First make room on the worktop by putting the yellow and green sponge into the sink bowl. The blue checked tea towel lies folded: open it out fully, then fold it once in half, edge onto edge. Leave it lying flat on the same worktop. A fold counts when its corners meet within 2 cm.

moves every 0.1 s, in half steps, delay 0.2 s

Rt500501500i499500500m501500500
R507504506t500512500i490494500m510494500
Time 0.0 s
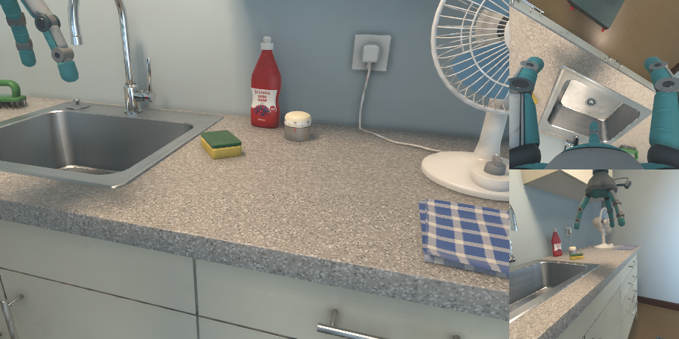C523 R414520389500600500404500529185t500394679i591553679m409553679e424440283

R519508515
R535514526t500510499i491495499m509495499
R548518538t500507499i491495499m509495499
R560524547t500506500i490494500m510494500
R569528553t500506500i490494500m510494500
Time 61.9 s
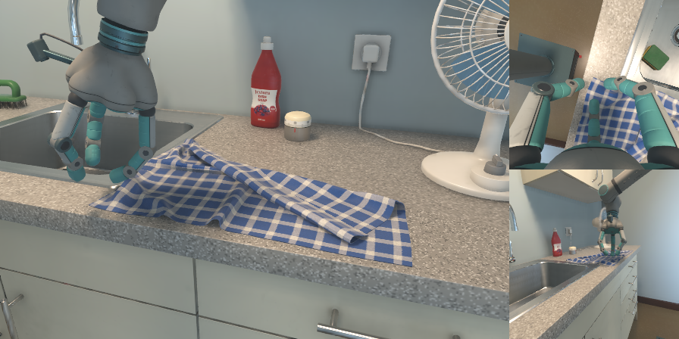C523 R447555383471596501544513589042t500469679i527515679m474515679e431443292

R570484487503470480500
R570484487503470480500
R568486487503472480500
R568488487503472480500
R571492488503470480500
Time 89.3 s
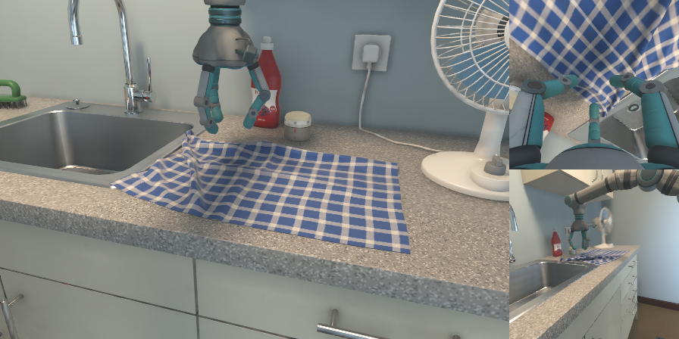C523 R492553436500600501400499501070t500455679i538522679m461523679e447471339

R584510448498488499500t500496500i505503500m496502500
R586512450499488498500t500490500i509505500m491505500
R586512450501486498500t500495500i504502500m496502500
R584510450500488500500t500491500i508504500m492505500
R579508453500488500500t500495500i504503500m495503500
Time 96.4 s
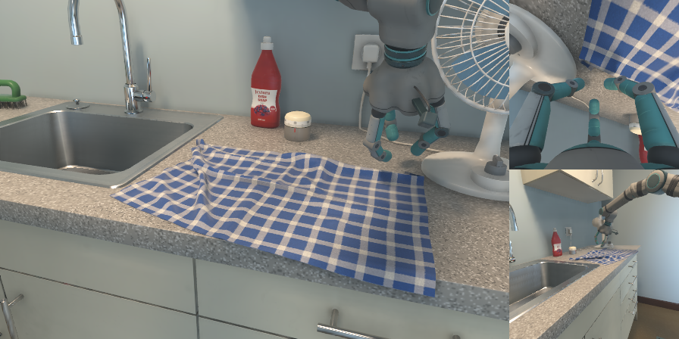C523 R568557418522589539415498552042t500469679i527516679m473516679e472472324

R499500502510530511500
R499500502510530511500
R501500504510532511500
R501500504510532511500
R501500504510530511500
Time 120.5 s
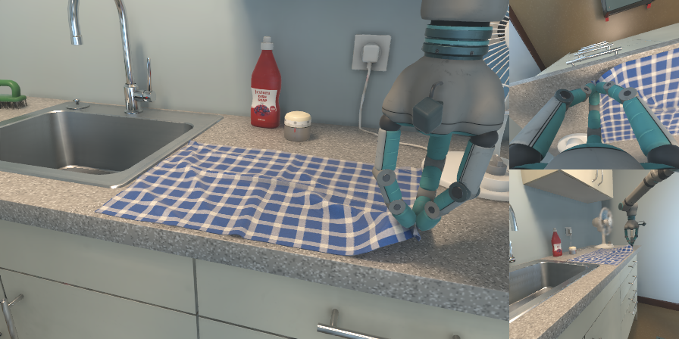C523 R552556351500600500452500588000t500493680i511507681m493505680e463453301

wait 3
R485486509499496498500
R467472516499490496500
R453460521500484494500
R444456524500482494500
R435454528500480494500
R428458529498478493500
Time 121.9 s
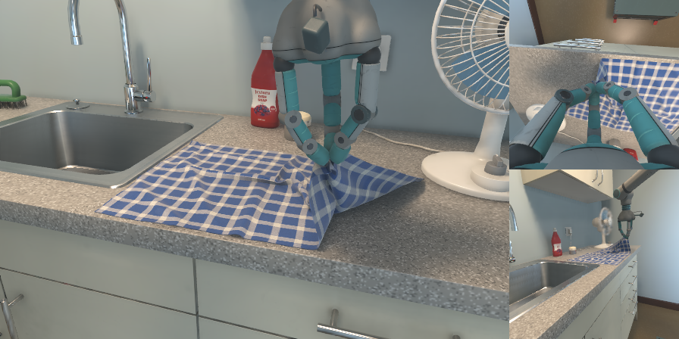C523 R521538363516599499425513565000t500493681i511507681m493505680e438443289

R417494524495470486500
R420500522494472484500
R420504520494474484500
R421510518492474483500
R421516518493474481500
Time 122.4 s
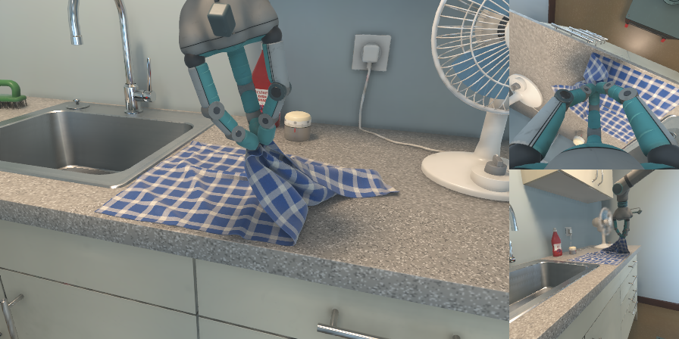C523 R499537370532595500414529541000t500493681i511507681m493504680e429441278

R423522517493474481500
R425526517493474481500
R427532518491476481500
R427540516489478480500
R430546515487480478500
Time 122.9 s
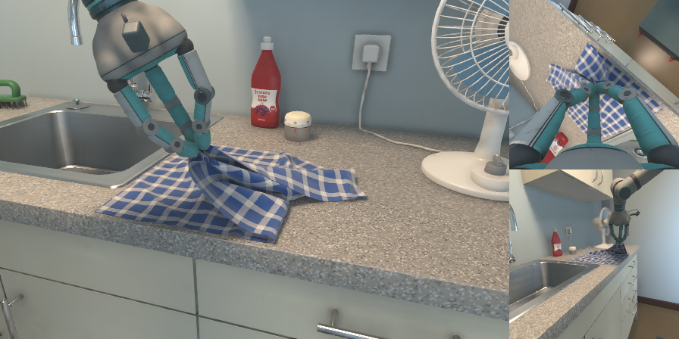C523 R478543375550587502414549516000t500493681i511507681m493504680e427442274

R432550513489480479500
R439548513491482481500
R449544511492486483500
R456542511495492486500
R460540510497496489500
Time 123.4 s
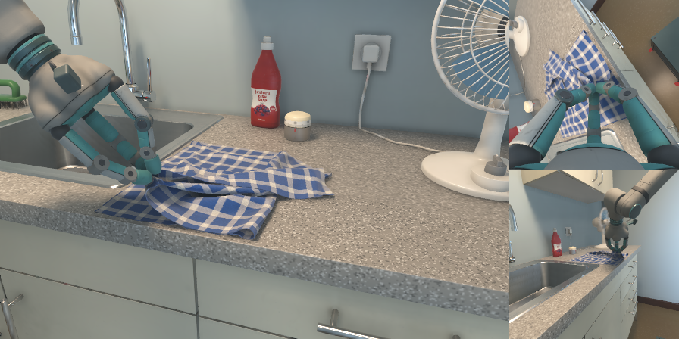C523 R461556379566575504425566496000t500493681i511507681m493504680e424444286

R469532506498496493500
R478524505499498496500
R489512503
R496504501500498500500
hold
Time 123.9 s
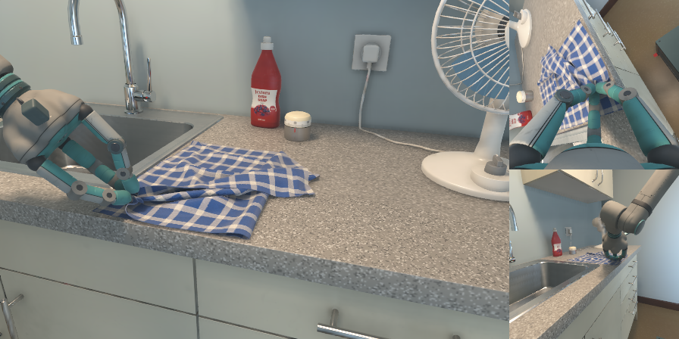C523 R453563380572570504431572493000t500493681i511507681m493504680e420447294

hold
hold
hold
R495504503501500490500
R491510504502500478500
R491514504500500475500
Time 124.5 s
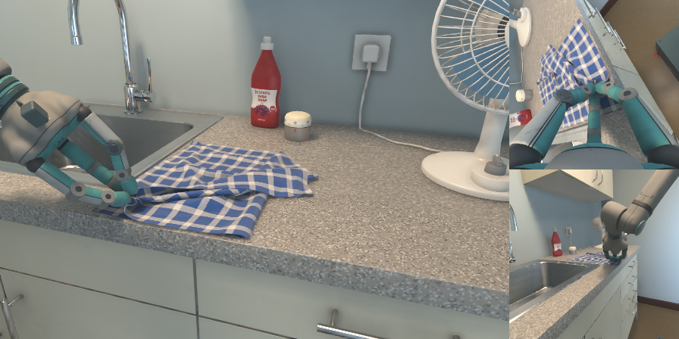C523 R453564381574568505433574493000t500493681i511507681m493504680e419448295

R493510504501500480500
R496506501
hold
R500500500500500500500
hold
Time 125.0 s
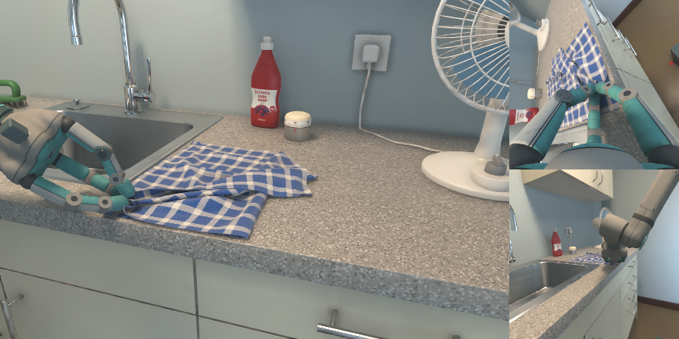C523 R451566381582556505444583493000t500493681i511507681m493504680e415451302

Ri481488487m518490488
R500496500t500508494i488492491m510494492
R500494500t500493498i501500496m496502497
R500494500t500484499i510505498m487508499
R498492499t500495499i501500499m496503500
R488484499t500488500i510505501m489507501
R480474499t500494500i506503501m494503501
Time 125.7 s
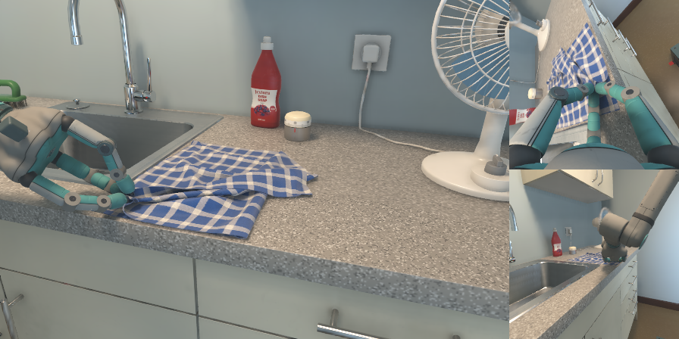C523 R451565381582556505444583493014t500483679i515509678m486508678e415451301

R478468498503502505500t500487500i511506500m489506500
R482466497505504512500
R490470499507508519500i505503500m495503500
R498476499512510526500
R502480499513510528500
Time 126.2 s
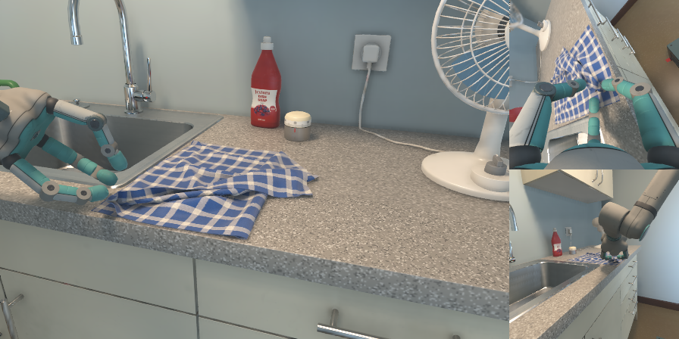C523 R446557381579561505439579497039t500470679i525514678m475514678e417447294

R504480499513508528500
R504484499510508525500
R504486499509508521500
R504490499507504514500
R504492499504502509500
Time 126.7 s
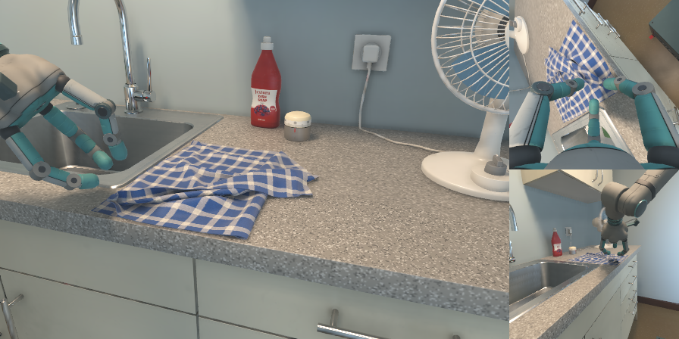C523 R446553381562578507421561511042t500469679i526515679m474515679e424444283

R502496501501502504500
hold
hold
hold
R515498504501504504500
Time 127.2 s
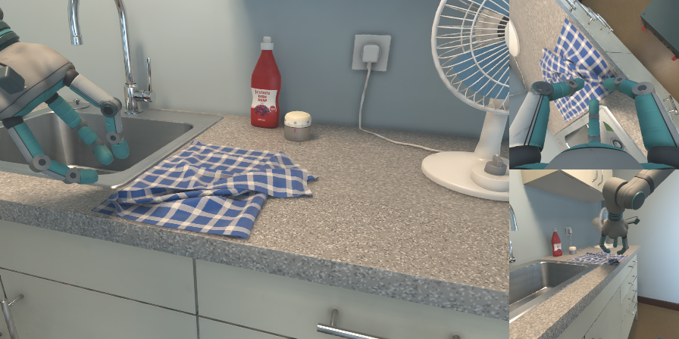C523 R447552381557582508418556514042t500469679i526515679m474515679e424443281

R534496511501506511500
R554492516502510515500
R567490520504512518500
R583490524505516522500
R594492527505518526500
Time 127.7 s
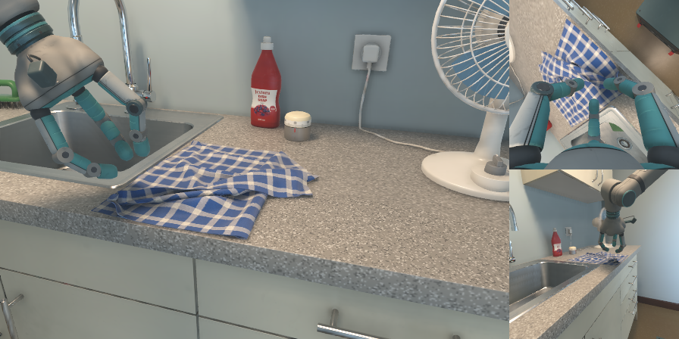C523 R458550384548588506414546521042t500469679i526515679m474515679e426443282

R601492527505518526500
R601496525505518526500
R602500523504518524500
R601504518501518519500
R602506515502518517500
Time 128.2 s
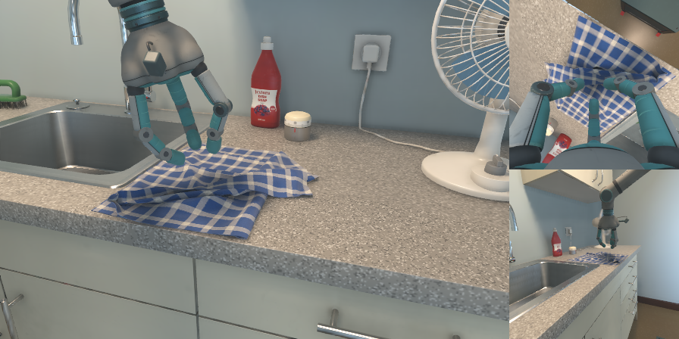C523 R485550391524597503410521538042t500469679i526515679m474515679e431444295

R602510513500518516500
R601514510500518516500
R595516509500518516500
R581514507500516515500
R567510505499512510500
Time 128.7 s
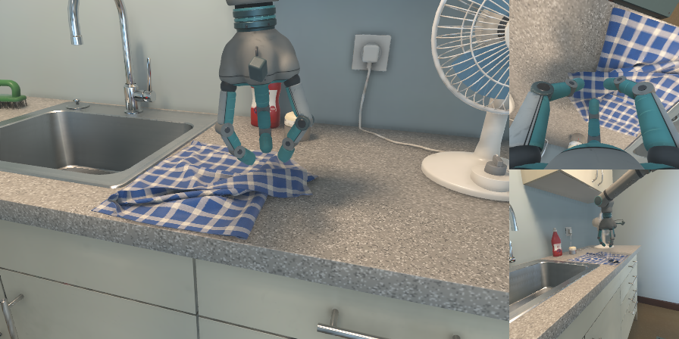C523 R512553395507600500416506554042t500469679i526515679m474515679e446452312

R549506503500508506500
R532504502501506504500
R516502502
hold
R500500500
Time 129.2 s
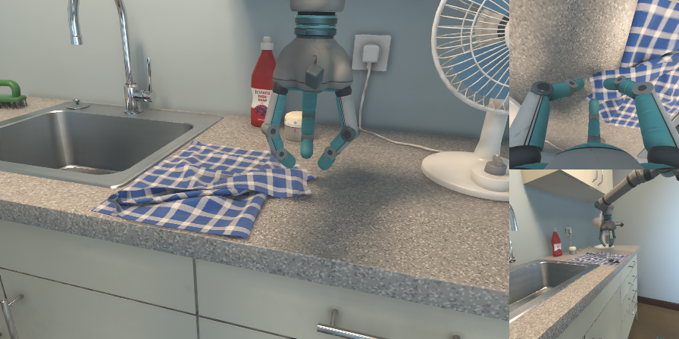C523 R524555396500600500420500560042t500469679i526515679m474515679e455458318

hold
R501502498
R498516499500506500500
R498530499500510500500
R500538500500510500500
R500536500500510500500
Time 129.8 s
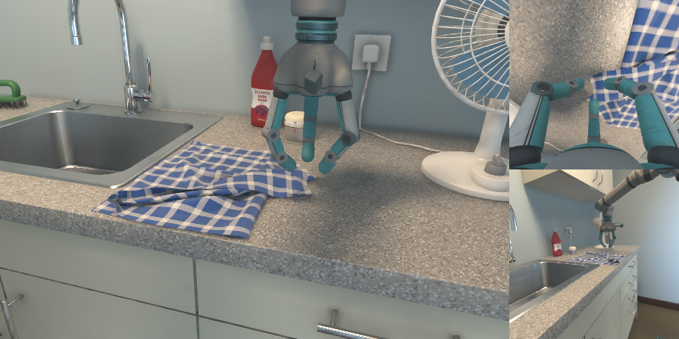C523 R523559395500600500422500563042t500469679i526515679m474515679e455458318

R500532500
R500526500
R500514500
R500504500
hold
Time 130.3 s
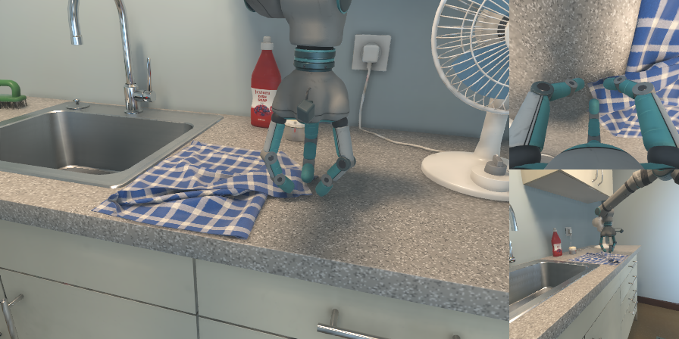C523 R523566395500600499425500566042t500469679i526515679m474515679e456460320

hold
R499504502
R497510503
R498510501
R500506500
R500504500
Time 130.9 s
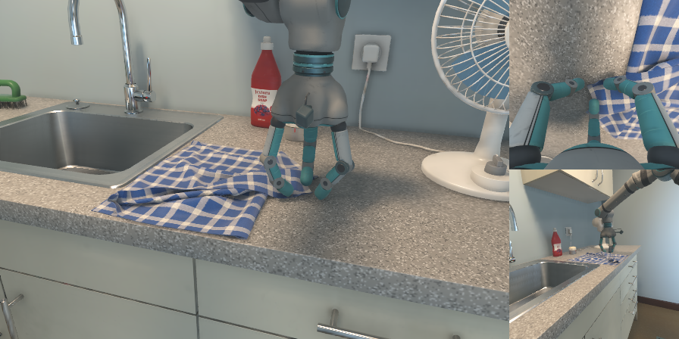C523 R523568396500600500425500566042t500469679i526515679m474515679e456461321

R500502500t500505500i496498500m504498500
hold
Rt500505500
Rt500505500i496498500m504498500
hold
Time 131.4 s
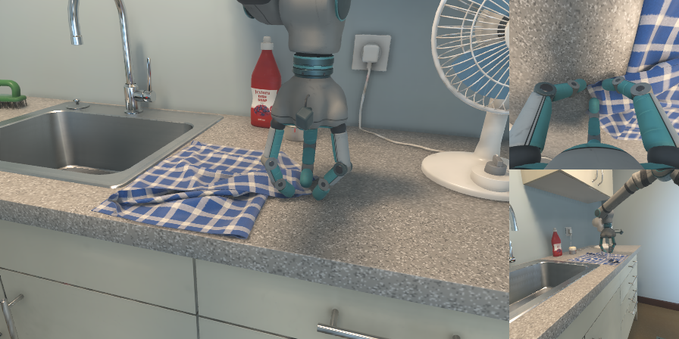C523 R523568396500600500425500566033t500474679i523513678m477513678e457461321

Rt500505500i497498500m504498500
Rt500505500i497498500m504498500
Rt500505500i497498500
Rt500505500i497498500m503498500
Rt500505500i497498500m503498500
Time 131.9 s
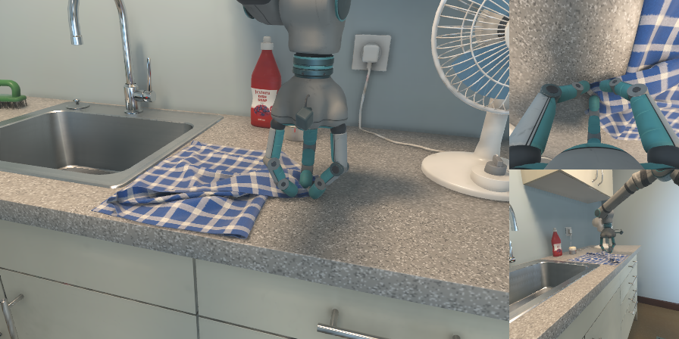C523 R523568396500600500425500566020t500482679i518511678m483510678e457461321

Rt500505500i497498501m503498501
Rt500505500i497498501m503498501
Rt500505500i497498500m504498500
Rt500505500i496498500m504497500
Rt500505500i496498500m504497500
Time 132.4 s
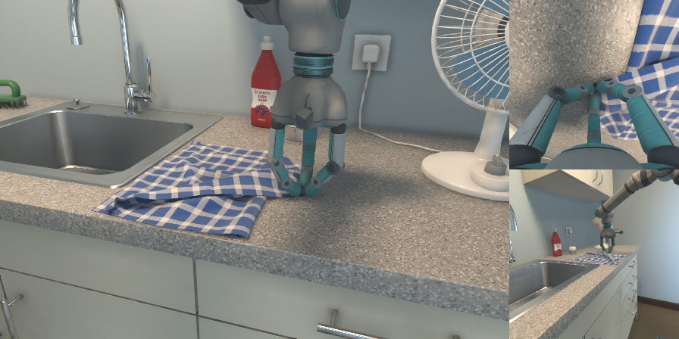C523 R523568396500600500425500566008t500489679i514508679m487507679e457461321

Rt500506500i496498500m505497500
Rt500507499i495497500m501499499
Rt500502498i495497499
Ri494497499
Ri494496499
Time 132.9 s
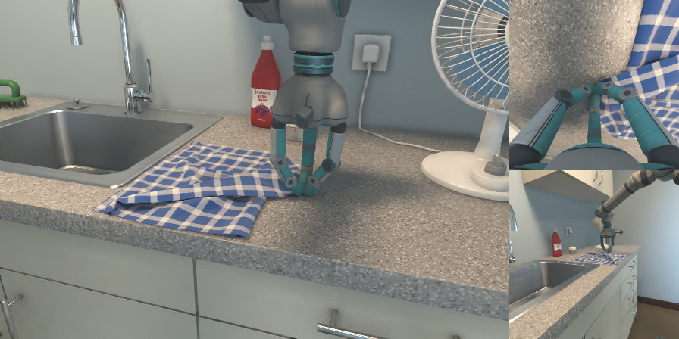C523 R523568396500600500425500566002t500492681i509506680m488508680e456461321

Ri497498499
Rt500507497i494496496m507496496
Rt500512494i489493491m514492492
Rt500515492i484490488m518490489
R498502499i484490488
R496494501m517490489
R493484502
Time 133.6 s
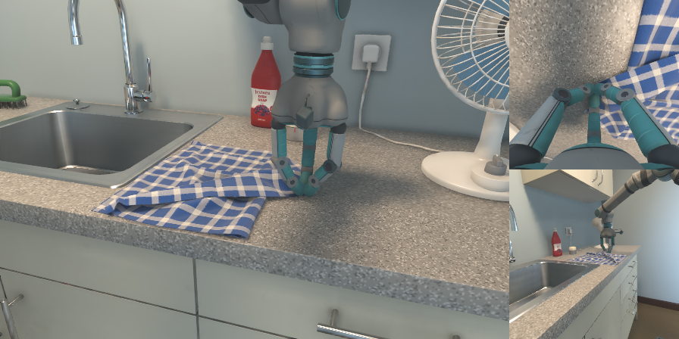C523 R523568396500600500425500566000t500492680i507504679m488507679e456461321

R490466506
R487456509
R487456509
R490462506
R495476505
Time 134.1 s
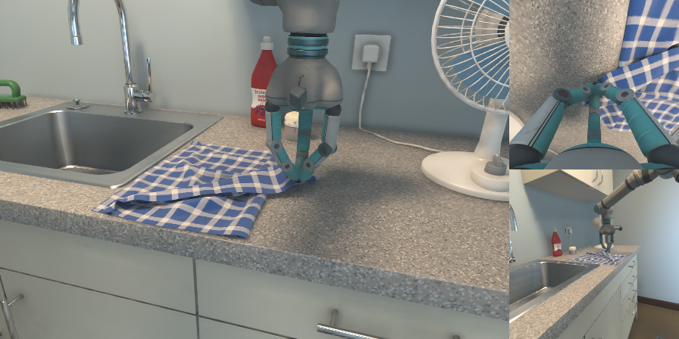C523 R520560397500600500425500566000t500492679i507504679m488507679e454458319

hold
hold
hold
R486486507499500496500
R471472517498500491500
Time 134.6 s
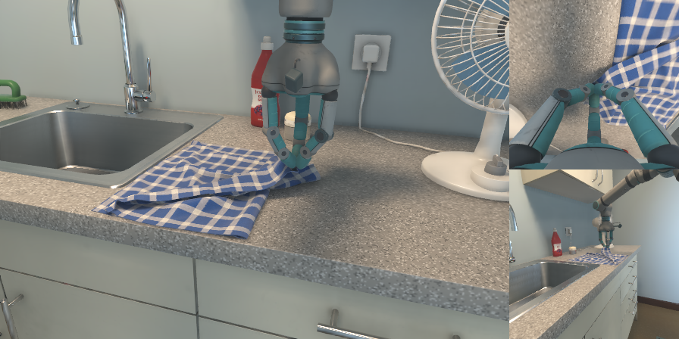C523 R520557398500600500425500566000t500492679i507504679m488507679e454458319

R457458528497500489500
R448456534495502486500
R443456543494504482500
R443460551495504480500
R443466557495504480500
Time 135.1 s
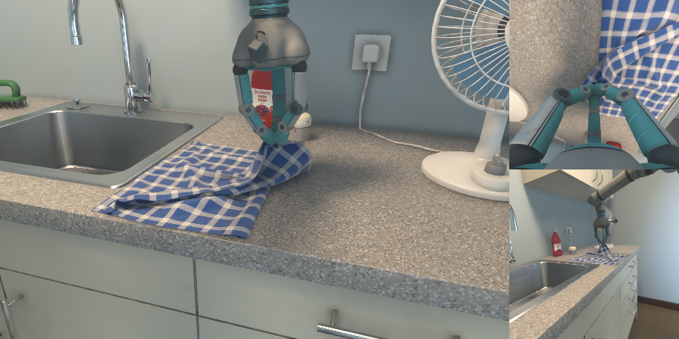C523 R508546406512599496427512567000t500492679i507504679m488507679e445455319

R444474562495506480500
R443490566494506478500
R443504568494504476500
R445520566494504476500
R448528565496504476500
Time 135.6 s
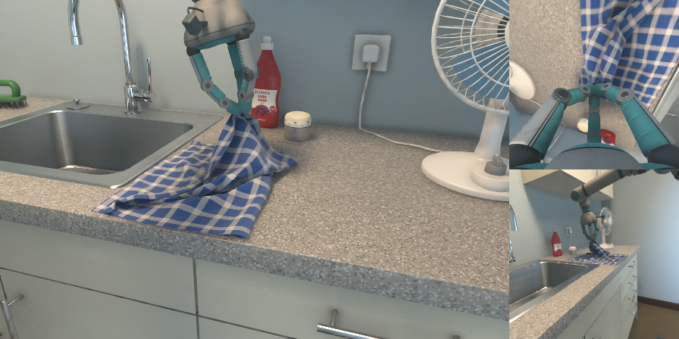C523 R493541424533594490435531569000t500492680i507504679m488507679e436460329

R450540563496504474500
R453546560496504474500
R457554553496502476500
R463554546495502478500
R471554538496502482500
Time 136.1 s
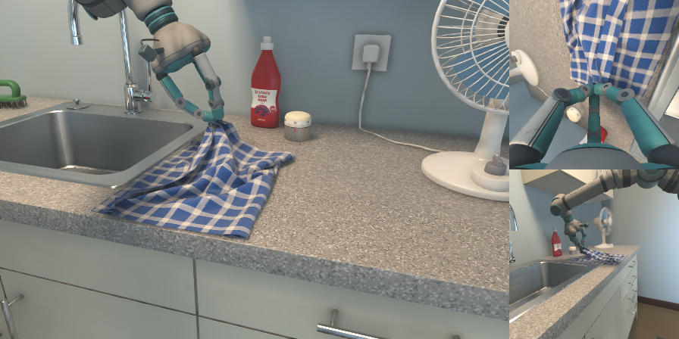C523 R480551440554583484447548570000t500492680i507504679m488507679e427477346

R478550527498500485500
R485538519499500489500
R490528514498500491500
R494512507
R498504501
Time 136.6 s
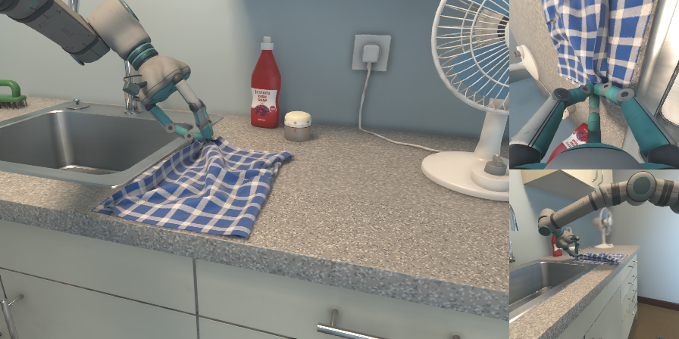C523 R474563447564575480455557569000t500492680i507504679m488507679e422492355

hold
hold
hold
hold
hold
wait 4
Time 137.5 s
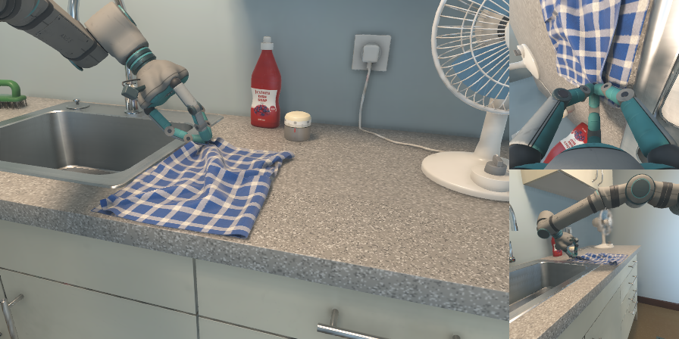C523 R474563448564574480455557569000t500492680i507504679m488507679e422493355

R497504503
R496510509
R493512511
R494508509
hold
R499500502
hold
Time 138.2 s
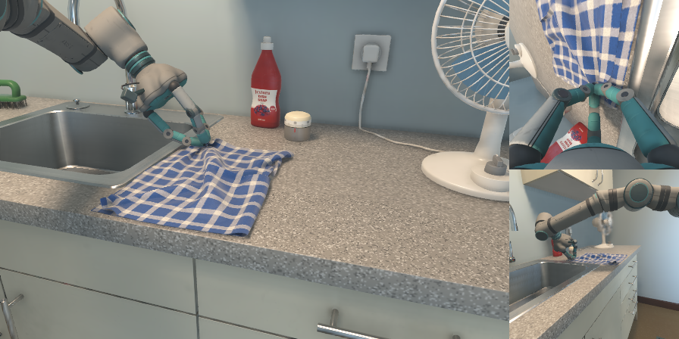C523 R473566450564574480455557569000t500492680i507504679m488507679e421497357

hold
hold
R500494500t500512493i486491490m515491490
R500490500t500501496i497497494m506496494
Rt500488499i510505499m495503499
R499498502t500494500i506503500m499500500
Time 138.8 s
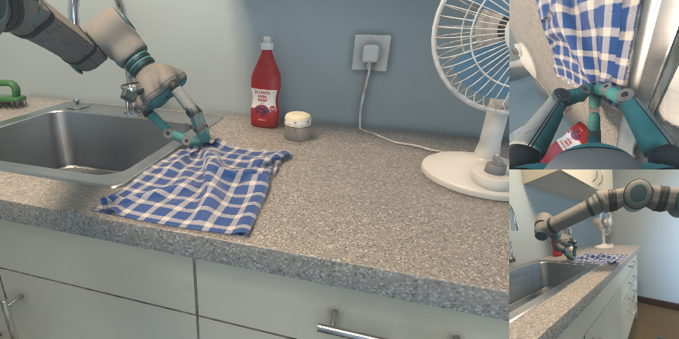C523 R473565450564574480455557569000t500492679i507504679m488507679e421496357

R493498511t500484501i516509502m488507502
R487496519t500493500i508505501m494504501
R485494527t500490500i509506501m491505500
R484492529502500501500
R487486519509498506500t500495500i504503500m495503500
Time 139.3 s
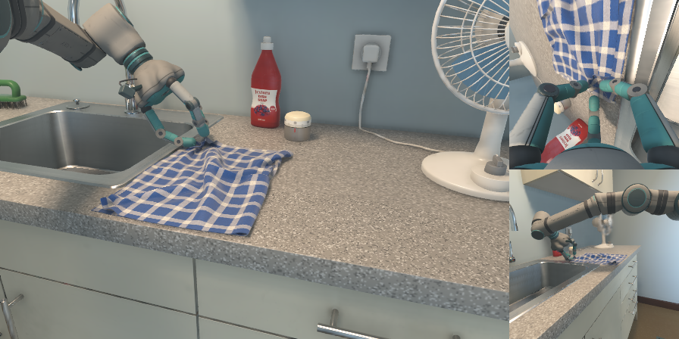C523 R470563454564574480455557569028t500476679i521512679m480512679e420504360

R493476513515496514500t500497500i503502500m496502500
R498466508518494517500
R499470502518494519500t500498500i502501500m498501500
R500472500516496517500
R502480499513498512500
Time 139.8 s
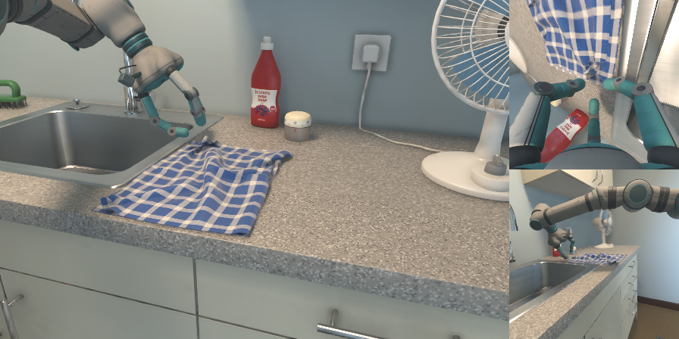C523 R468557458555583493446542573040t500470679i526515679m474515679e422492355

R501490498506498508500
R500494500
hold
hold
hold
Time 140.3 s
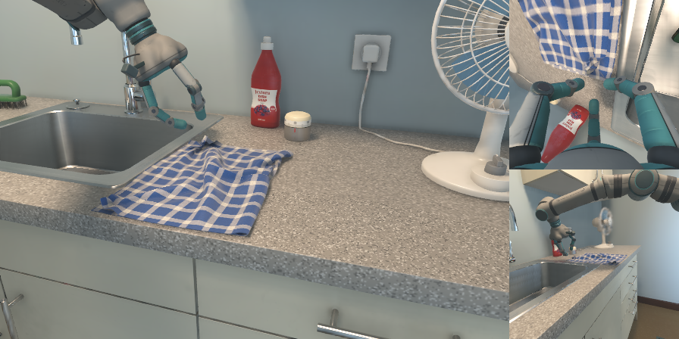C523 R468555458550587498443534575042t500469679i526516679m473515679e423486352

hold
R504498493496494501500
R510496486491488502500
R518494480488482505500
R522496473484476506500
R523494469481474507500
R523494469480474507500
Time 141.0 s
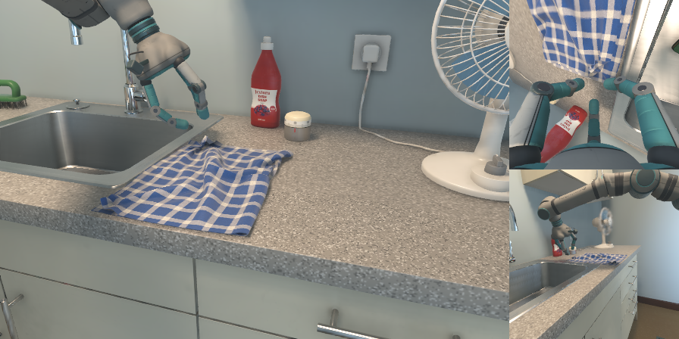C523 R471554454548588497434538565042t500469679i526516679m473515679e425481349

R524492471480472507500
R522494471480472507500
R523496469481474507500
R523496469481474507500
R525498469481474507500
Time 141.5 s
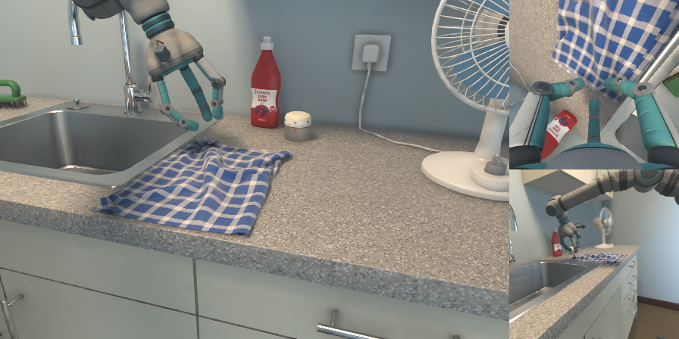C523 R477553446543590493417542537042t500469679i526516679m473515679e429475345

R522502471481474507500
R523506469483474510500
R523506467485472510500
R523506469485472510500
R520510470483474508500
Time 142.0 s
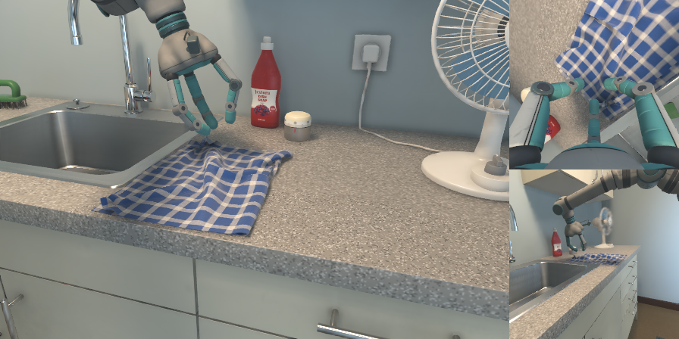C523 R484554437538592488408539507042t500469679i526516679m473515679e433471341

R513514481486478507500
R503518495490484506500
R496520507495492503500
R487520517
R484518523
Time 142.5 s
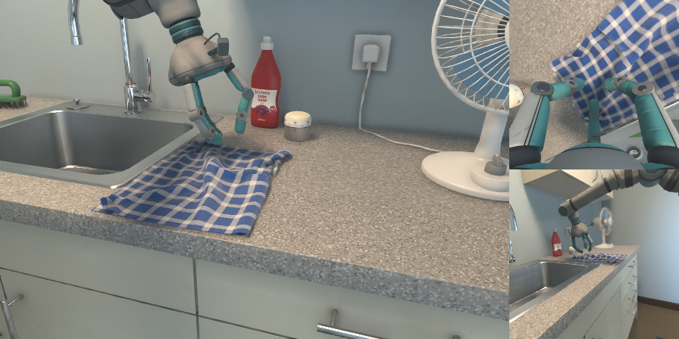C523 R487558432534593484407532483042t500469679i526516679m473515679e435472341

R484520523
R484516523
R484514523
R484508523
R483506525
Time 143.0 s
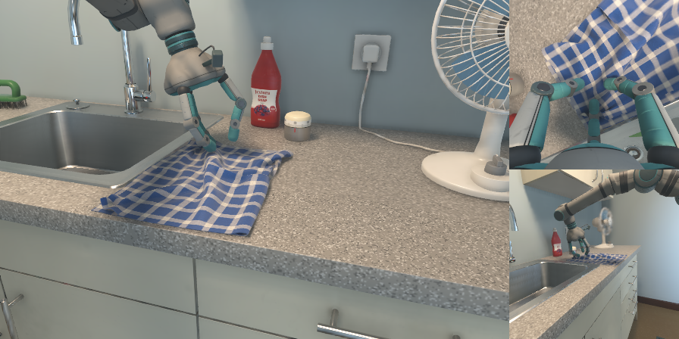C523 R482563438534593484407532483042t500469679i526516679m473515679e433478347

R483504525
R484506523
R483502525
R483502525
R483502526
